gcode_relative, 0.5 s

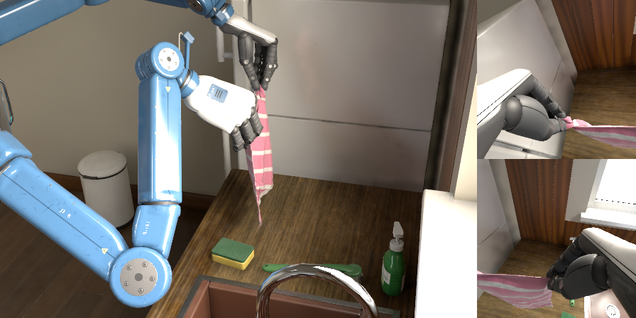R 666 -355 345, 39 31 -87, 62 -78 0, 0, tips 20 58 177, 31 74 179, 5 71 177, -18 70 173, -39 73 155. L 815 -170 361, -4 -17 -98, -98 18 1, 0, tips 21 -56 178, 30 -75 179, 6 -70 178, -17 -70 173, -40 -73 155. Camera 105 -1440 1001, 38 77 -52, 88 -47 -4

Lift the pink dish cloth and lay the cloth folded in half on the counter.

T1 G91 G1 X0.0 Y-0.4 Z0.0
T2 G91 G1 X-0.3 Y-0.7 Z0.2 A0.0 B-0.4 C0.0 S0.3
